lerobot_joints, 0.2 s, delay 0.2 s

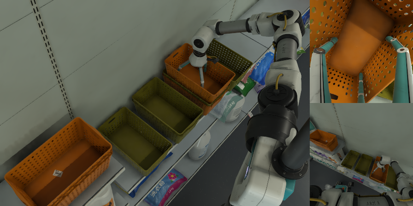R joints 68 90 -100 83 -86 57 102, 355 -602 138, 1 0 -100, 33 94 0, 174, tips 0 -92 201, 82 45 200, -82 45 200. Torso joints 550. Base. Camera 162 447 1443, 20 -53 -82, -92 -39 2
{"j1.pos": 67.6, "j2.pos": 89.7, "j3.pos": -100.1, "j4.pos": 83.1, "j5.pos": -86.2, "j6.pos": 57.3, "j7.pos": 101.5, "grip.pos": 99, "thumb_x.pos": 0.0, "thumb_y.pos": -91.7, "thumb_z.pos": 200.9, "index_x.pos": 82.4, "index_y.pos": 45.3, "index_z.pos": 200.0, "middle_x.pos": -82.4, "middle_y.pos": 45.4, "middle_z.pos": 200.0, "t1.pos": 549.8, "forward.pos": 0.0, "left.pos": 0.0, "turn_left.pos": 0.0}

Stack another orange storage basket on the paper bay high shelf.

{"j1.pos": 74.1, "j2.pos": 96.5, "j3.pos": -91.3, "j4.pos": 92.2, "j5.pos": -88.9, "j6.pos": 73.1, "j7.pos": 103.7, "grip.pos": 100, "thumb_x.pos": 0.0, "thumb_y.pos": -114.2, "thumb_z.pos": 191.9, "index_x.pos": 89.4, "index_y.pos": 58.8, "index_z.pos": 195.1, "middle_x.pos": -88.9, "middle_y.pos": 58.8, "middle_z.pos": 195.6, "t1.pos": 541.1, "forward.pos": 0.0, "left.pos": -0.1, "turn_left.pos": 0.0}
